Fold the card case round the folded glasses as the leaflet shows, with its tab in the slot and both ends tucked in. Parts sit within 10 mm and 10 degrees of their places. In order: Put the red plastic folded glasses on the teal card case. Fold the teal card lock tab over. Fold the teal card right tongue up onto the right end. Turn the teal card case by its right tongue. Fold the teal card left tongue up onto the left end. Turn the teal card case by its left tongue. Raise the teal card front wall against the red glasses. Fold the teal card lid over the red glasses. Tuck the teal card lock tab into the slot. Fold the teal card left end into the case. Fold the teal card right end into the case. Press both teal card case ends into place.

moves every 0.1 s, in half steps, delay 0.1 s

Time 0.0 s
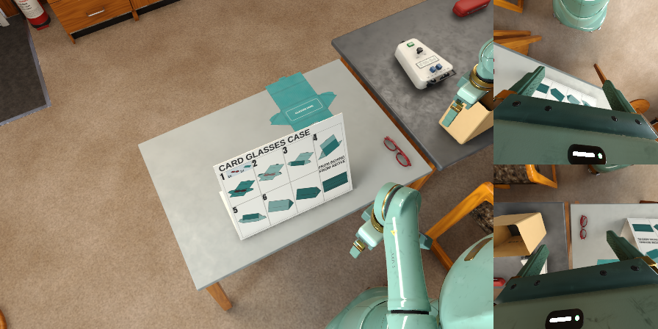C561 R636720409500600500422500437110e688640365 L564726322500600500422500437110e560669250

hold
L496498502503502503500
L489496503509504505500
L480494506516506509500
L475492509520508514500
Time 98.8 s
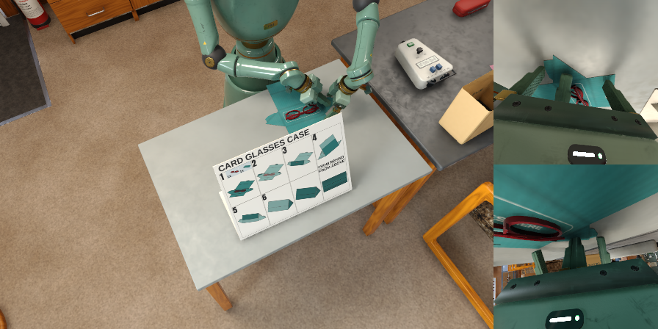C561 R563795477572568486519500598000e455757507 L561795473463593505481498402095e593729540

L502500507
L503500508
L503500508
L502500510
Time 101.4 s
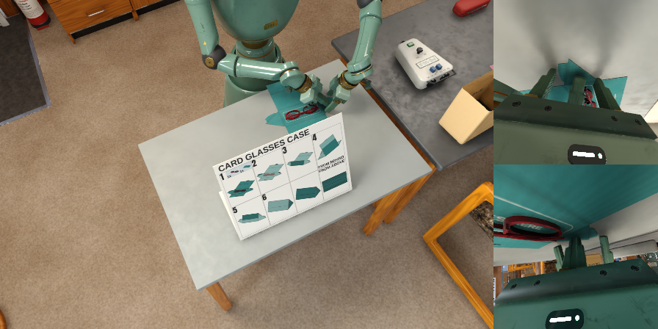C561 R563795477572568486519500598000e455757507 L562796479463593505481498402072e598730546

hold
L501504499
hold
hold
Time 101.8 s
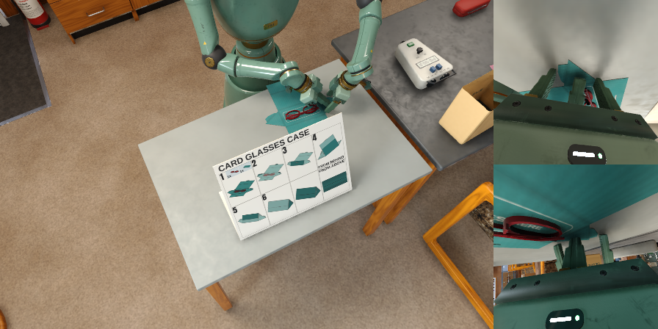C561 R563795477572568486519500598000e455757507 L562796479463593505481498402072e597730545

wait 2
L500500497
L500502497
L500502494
hold
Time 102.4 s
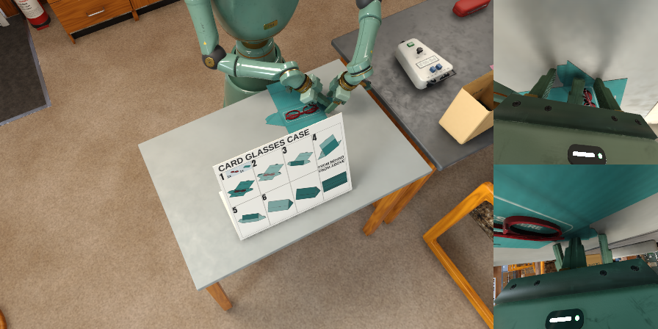C561 R563795477572568486519500598000e455757507 L562796479463593506481498402073e597730545

L500504497
L500506497
hold
hold
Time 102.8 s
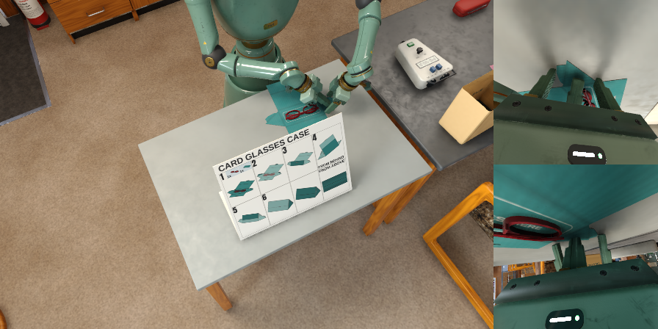C561 R563795477572568486519500598000e455756507 L562797479463593506481499402073e597730544

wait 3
L500504494
hold
L500502494
L500502492
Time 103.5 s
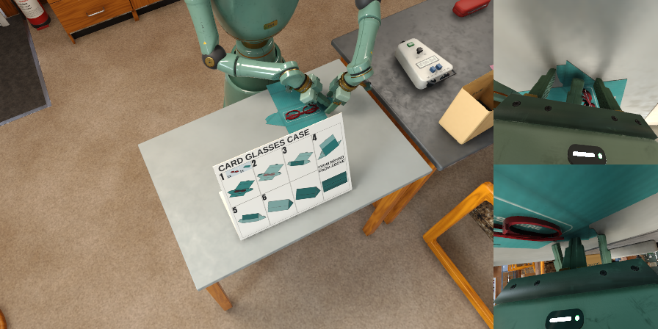C561 R563795477572568486519500598000e455757507 L562797479463593507481499402073e596730544

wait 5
L498500493
hold
hold
hold
L497498494
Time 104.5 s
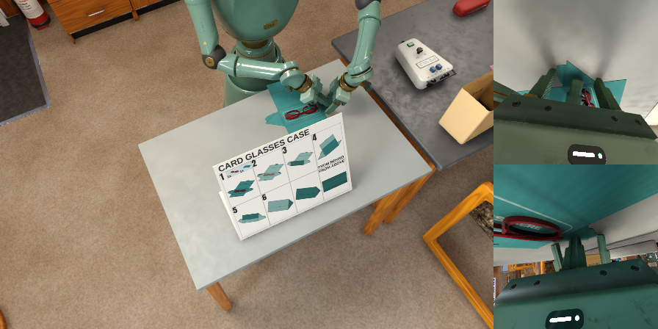C561 R563795477572568486519500598000e455757507 L562797478464593507480499402073e596730544

hold
hold
L498498493
L498496493
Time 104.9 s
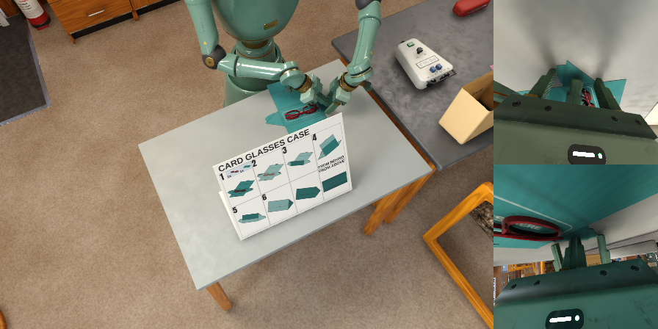C561 R563795477572568486519500598000e455757507 L562796478464593506480499402073e596730544

hold
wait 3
L497496494
hold
hold
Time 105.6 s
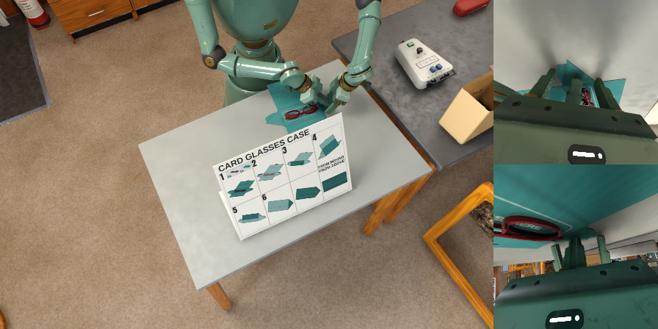C561 R563795477572568486519500598000e455757507 L562796478463593506480499402072e596730544

hold
hold
L501500501
R496518502 L502500504
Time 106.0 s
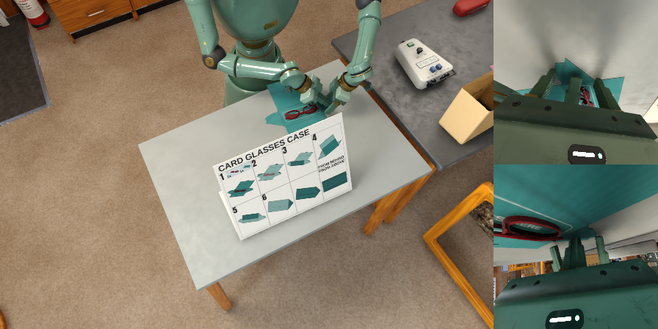C561 R563795477572568486519500598000e455757507 L562796477463593505481498402072e596730544

R496520502 L502500504
R497522500 L500500506
L502502504
R496524502 L501504501
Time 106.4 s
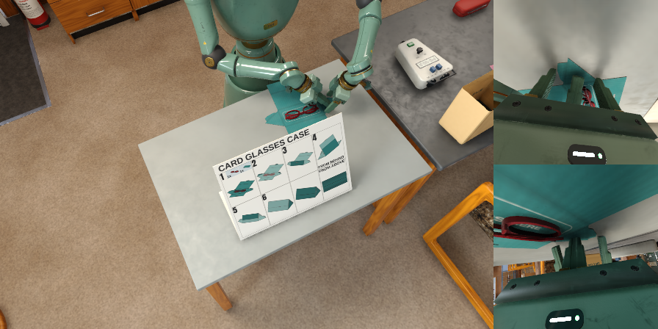C561 R563795477572568486519500598000e455757507 L562796479463593505481498402072e597730545

R496526502 L501506499
R496528502 L501506499
L501506499
R496530502
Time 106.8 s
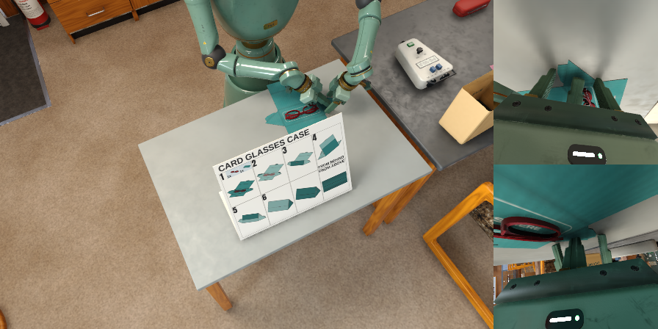C561 R563795477573567485519500598000e455757507 L562796479463593506481498402072e597730545

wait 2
L501504496
hold
L501504493
L501502493
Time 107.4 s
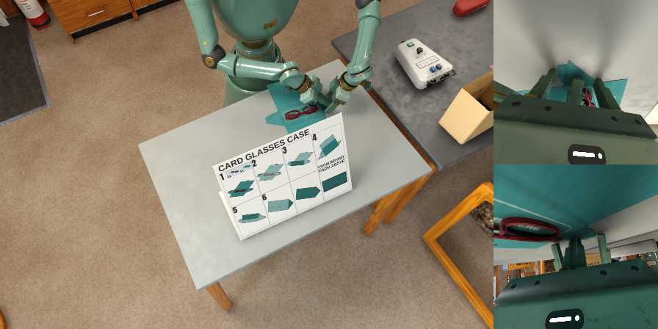C561 R563795478573567485519500598000e455757507 L562796479463593506481499402073e596730544

L500502492
L500502492
L498502490
L497500489
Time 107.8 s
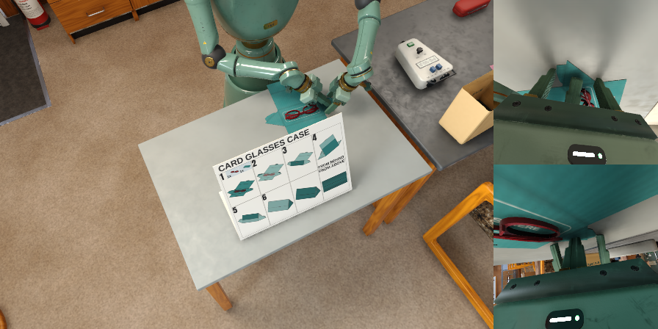C561 R563795478573567485519501598000e455757508 L562797478463593507481499402073e596730543

hold
L497500489
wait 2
L498498487
L498496487
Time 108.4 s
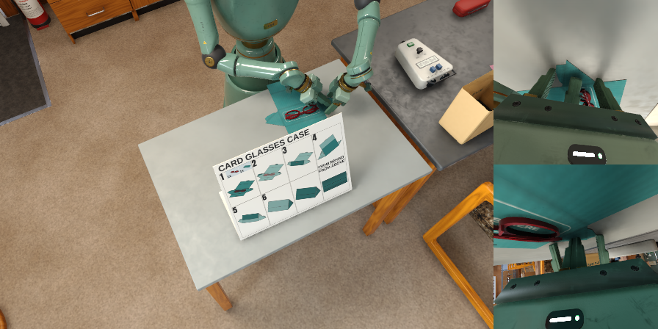C561 R563795478573567485519501598000e455757508 L562797478464593507480500402074e595730543

hold
hold
hold
hold
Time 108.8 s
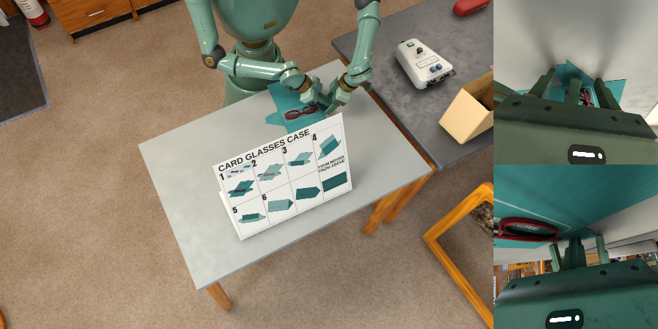C561 R563795478573567485519501598000e455757507 L562796478464593507480500402074e595730543

L497496489
hold
L498496490
hold
hold
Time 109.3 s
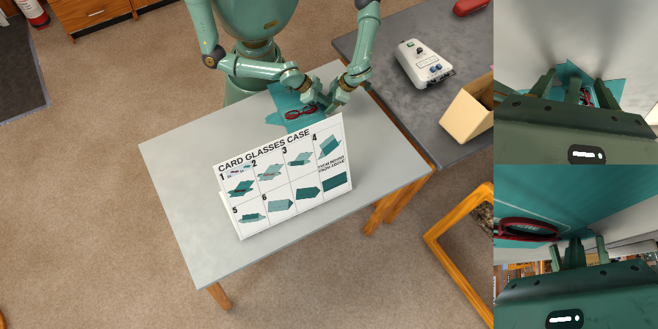C561 R563795478573567485519500598000e455757508 L562796477463593506480499402072e595730543

hold
hold
hold
hold
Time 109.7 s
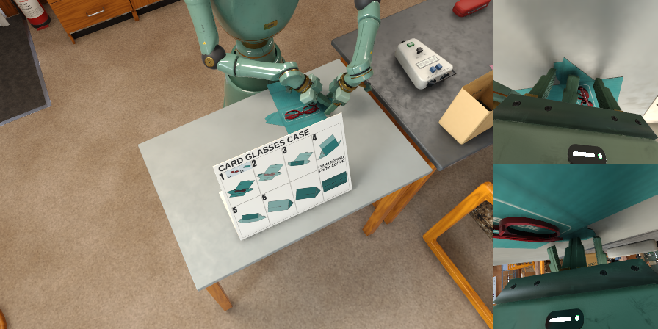C561 R563795477573567485519500598000e455757507 L562796477463593505481498402072e596730543

L503502497
hold
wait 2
R494528500 L506496500
R494526500 L508492500
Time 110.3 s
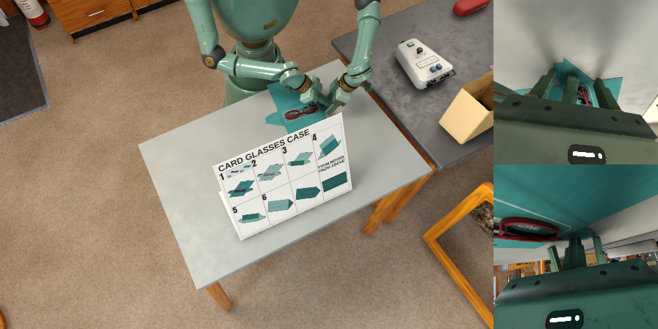C561 R563795477573567485519500598000e455757507 L562796477463593505481498402072e596730543

R494524500 L511488503
R494520500 L513486504
R494516500 L513484504
R496514502 L514482505
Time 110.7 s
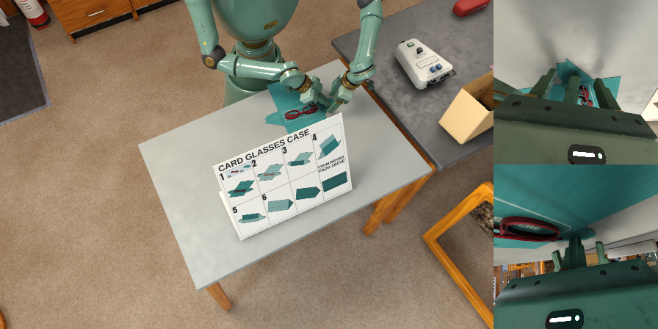C561 R563795477572568486519500598000e455757507 L565793477463593505481498402072e599728544

R497510500 L516478509
R497506500 L520474514
R497504500 L527470520
R497500500 L533466526
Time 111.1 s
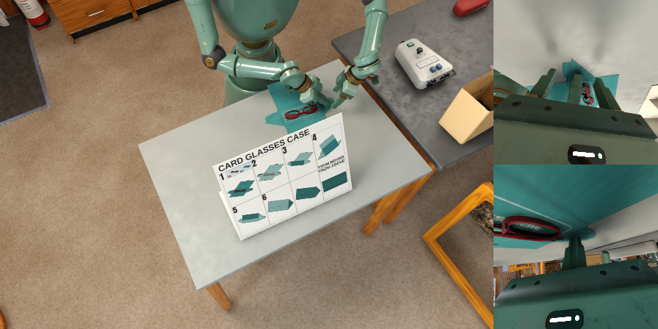C561 R563795477571569486519500598000e455757507 L569786480463593505481498402072e604726548

R499496499 L536462529
R500494500 L533464529
R500494500 L525474523
R500496500 L513484515
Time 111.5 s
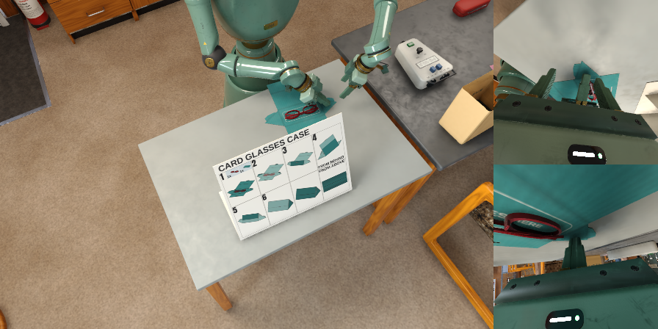C561 R563795477571569486519500598000e455757507 L576780486463593505481498402072e611722554

R500498500 L506492508
hold
hold
hold
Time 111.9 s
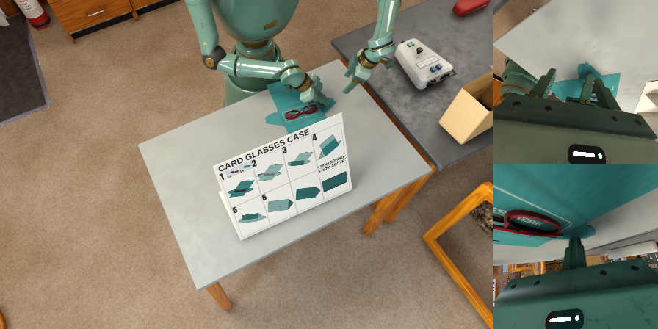C561 R563794477571569486519500598000e455756507 L577778487463593505481498402072e612722555

hold
hold
L497500500
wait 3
R500490500
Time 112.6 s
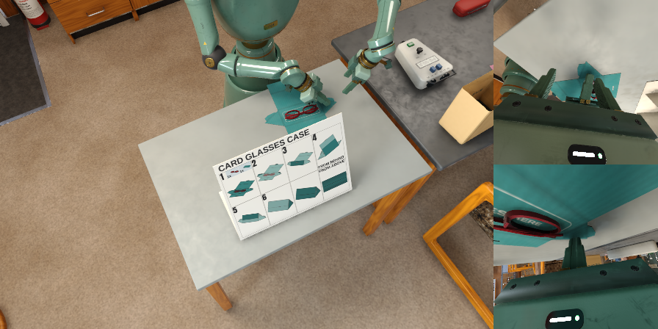C561 R563794477571569486519500598000e455756507 L577778487463593505481498402072e612722555

R500480500
R499472501
R497468500500500500540
R494470500500496506540
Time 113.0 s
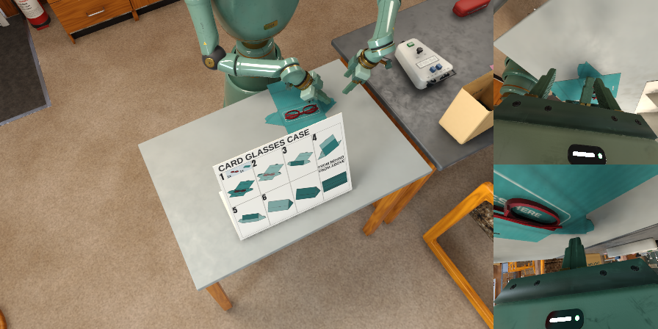C561 R562790477571569486519500598000e455756506 L577778487463593506481498402072e612722555

R489476497499494510540
R482488496500490517540
R477498495499486524530 L499498501
R474502495499486527500e514486477
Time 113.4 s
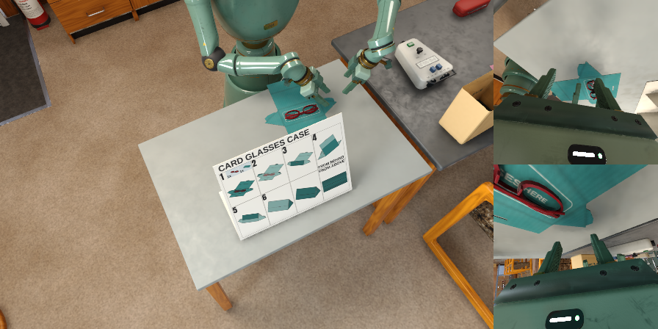C561 R559786477564576490513502599070e456754501 L577778487463593505481498402072e612722555

R474502495498486526500
R476500494498484526500
R474502492499484527500
R474500492499486527500
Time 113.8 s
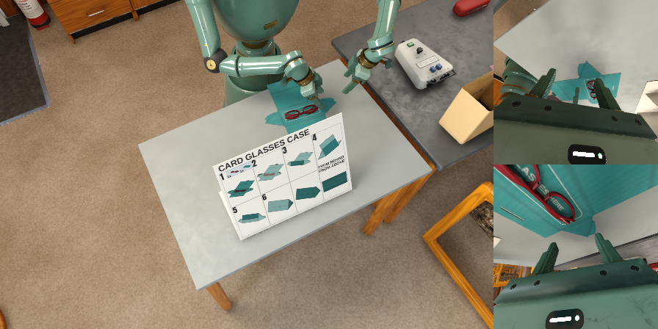C561 R554786475549587495501505600070e459750496 L577778487463593505481498402072e612722555

R473500494499486527500
R473498494499486527500
R473500494499486527500
R473498494499484527500
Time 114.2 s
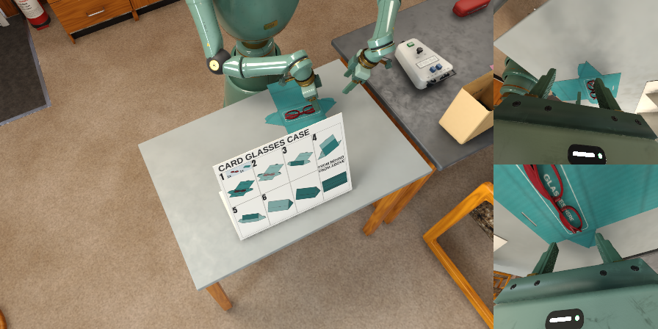C561 R547786473529596499488505599070e462746492 L577778487463593506481498402072e612722555

R473498494498484526500
R474498495498486526500
R474500495499486527500
R474500495499488524500
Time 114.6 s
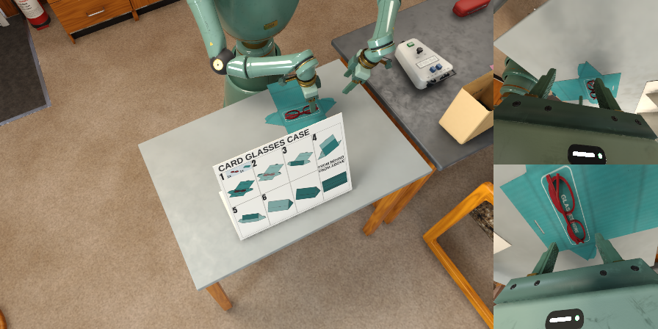C561 R542786472510600500476502597070e467743488 L577778487463593506481498402072e612722555

R474504495499490521500
R482514496499494513500
R489522497
R489526497
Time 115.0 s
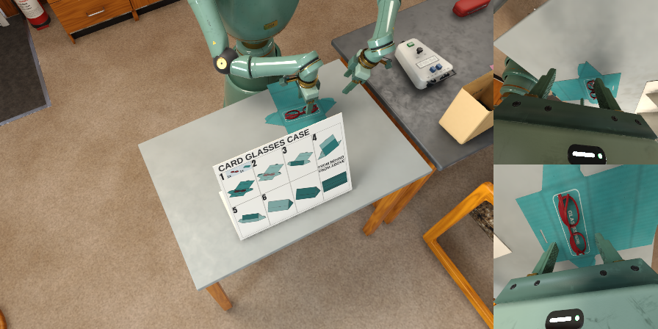C561 R537789471500600499471500596070e468742488 L577778487463593506481498402072e612722555

R491526497
R494520497
R496512499
R496506499
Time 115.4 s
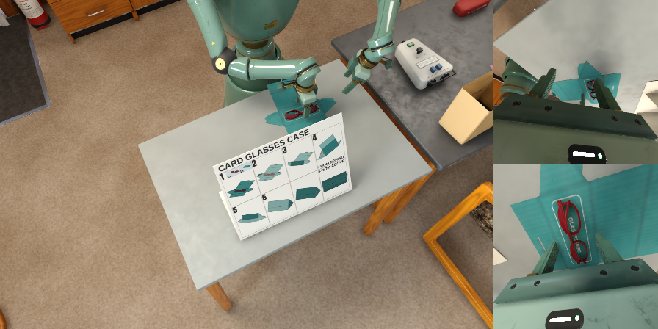C561 R536794470500600500471500596070e466743488 L577778487463593506481498402072e612722555

hold
hold
hold
R501502501
R501504501
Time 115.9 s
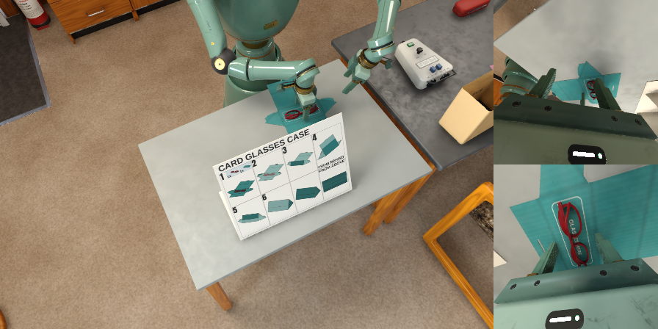C561 R536794470500600500471500596070e466743488 L577778487463593506481498402072e612722555

R501506501
R500508500
R499508501500498500500
R499508501
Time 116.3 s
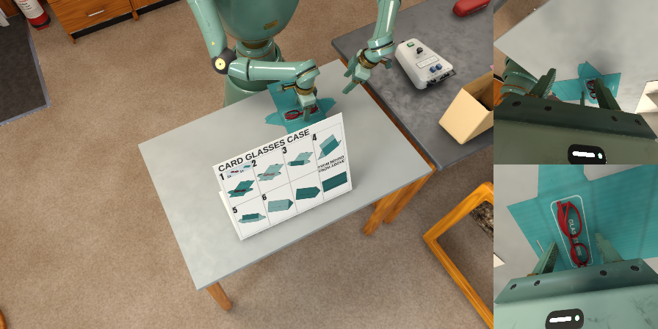C561 R536796470500600500470500595070e466743489 L577778487463593506481498402072e612722555

R500510503
R500510503
R500506506500496500500
R499506510500490500500
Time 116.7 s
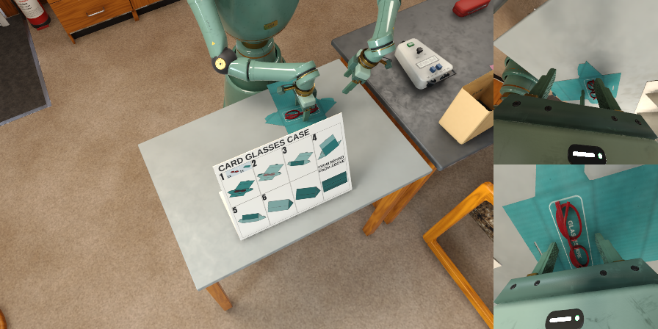C561 R536797471500600500469500595070e466743489 L577778487463593505481498402072e612722555

R498506514500486500500
R495506517500484500500
R495506517500484500500
R495508517500484500500
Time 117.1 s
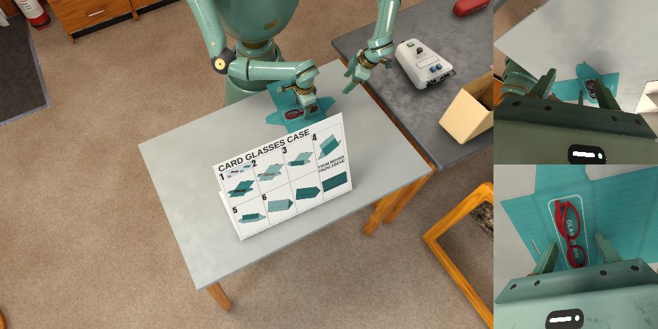C561 R536797473500600500459500591070e465744490 L577778487463593506481498402072e612722555

R495508514500486500500
R495508509500492500500
R496508504500496500500
hold
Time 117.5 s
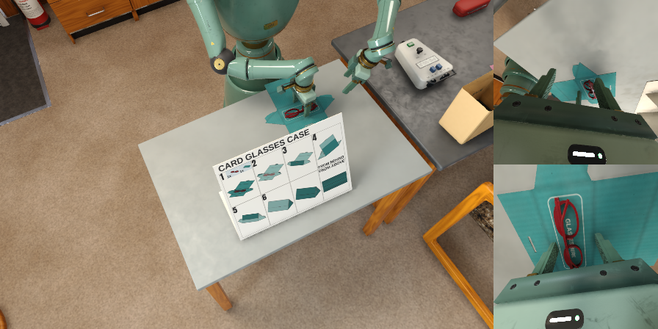C561 R536797475500600500453500588070e465744490 L577778487463593505481498402072e612722555

hold
R496504502
R496500502
R496492502
R499484501
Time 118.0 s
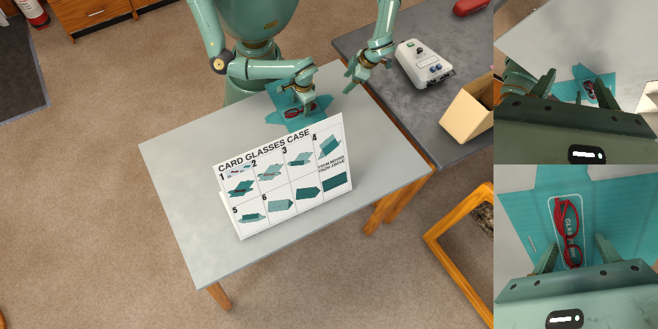C561 R535797475500600500453500588070e464745490 L577778487463593506481498402072e612722555

R500468503500510500500
R497456509500520500495
R491460521500518500500
R484472534500514500500e487510507
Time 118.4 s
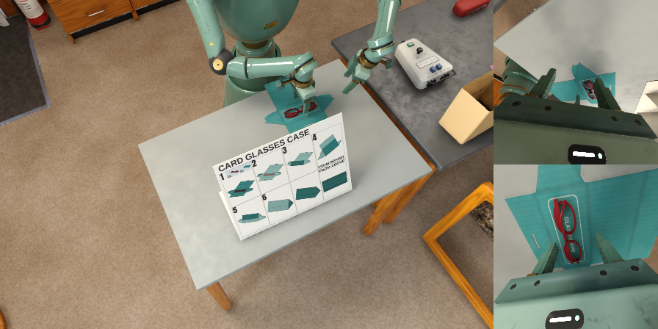C561 R535790476501600500461501592065e463744488 L577778487463593506481498402072e612722555

R477486553500508500495
R473498566
R474504571500500503495
R472506573
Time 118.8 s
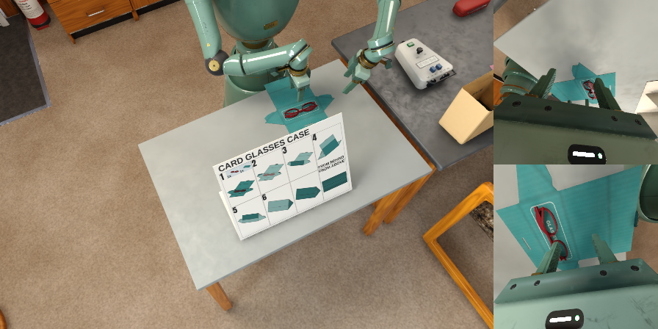C561 R529788490500600499465501594055e458748492 L577778487463593506481498402072e612722555

R472506576501500501495e478518523
R471506574
R472504570501500501495
R475506562
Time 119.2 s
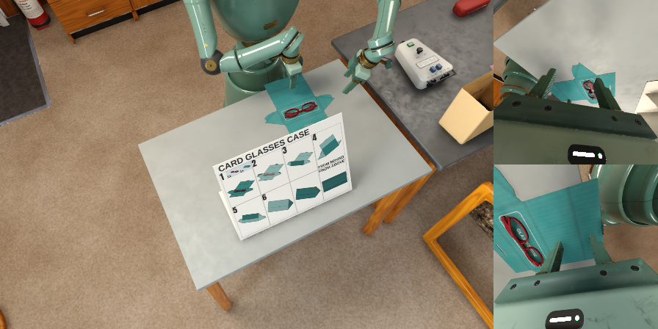C561 R523789506500600499465501594045e453751496 L577778487463593505481498402072e612722555

R483514544500500500495
R491518527e492514523
R496516516501500501495
R499512510 L500500500
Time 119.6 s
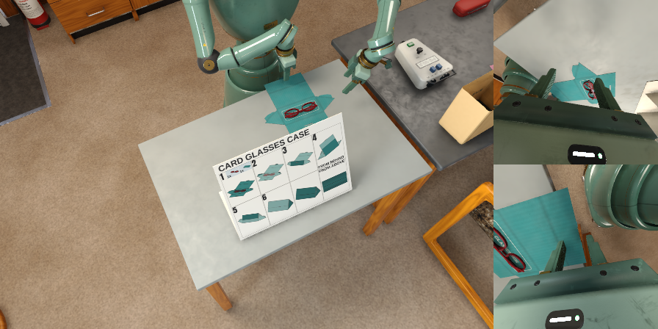C561 R520792513500600499466500594035e451754500 L577778487463593506481498402072e612722555

R500508506500498500495
hold
R499498501500500500495
hold
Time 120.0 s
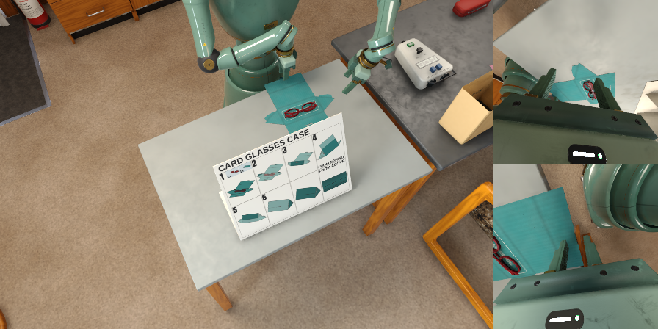C561 R520793514500600500465500594025e451754501 L577778487463593506481498402072e612722555

R500500500500500500497
hold
hold
R500502500
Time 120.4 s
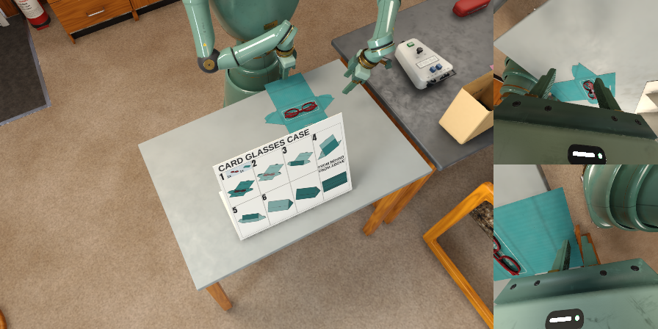C561 R520793514500600500465500594022e451754501 L577778487463593506481498402072e612722555

R499506499
R497508500
R497510500
R497512500
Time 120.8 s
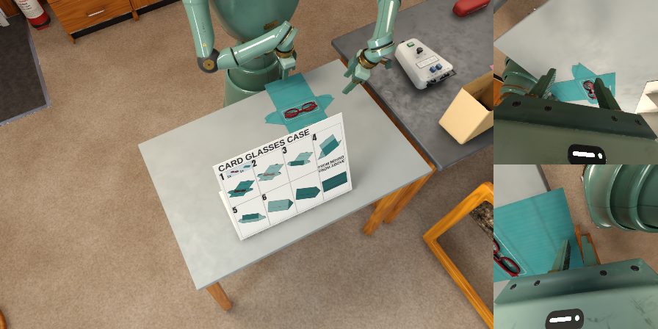C561 R520794513500600500465500594022e450754501 L577778487463593506481498402072e612722555

R497514500500498500500
R497510500
R499504499
R500502500
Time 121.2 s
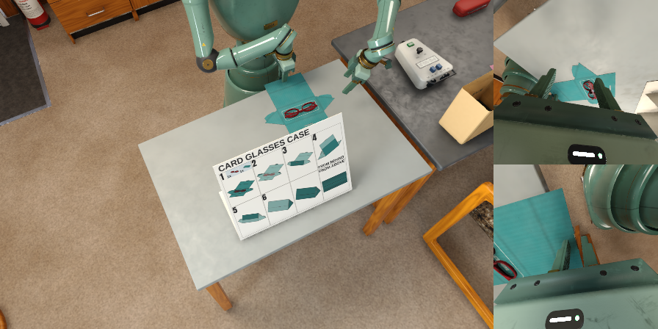C561 R520797513500600500464500593022e450755502 L577778487463593506481498402072e612722555

hold
hold
R500498500500500500494
hold
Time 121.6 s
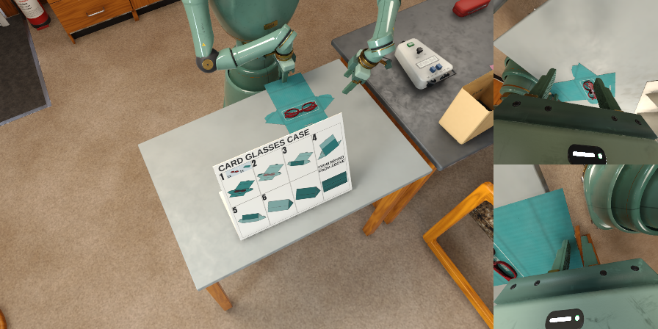C561 R520797513500600500464500593021e450755502 L577778487463593506481498402072e612722555

R500500500500500500494
R499500501
R499500501500500500497
hold
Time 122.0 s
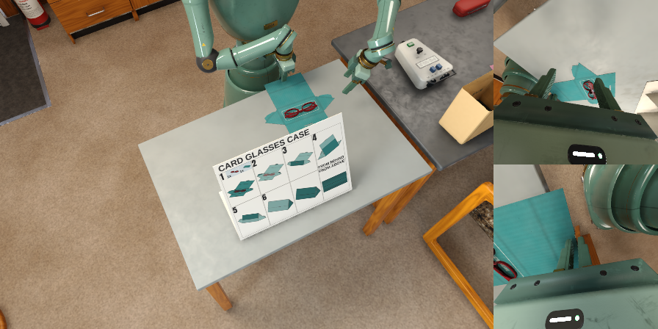C561 R520797513500600500464500593004e450755502 L577778487463593506481498402072e612722555

R500500500500500500497
hold
hold
hold
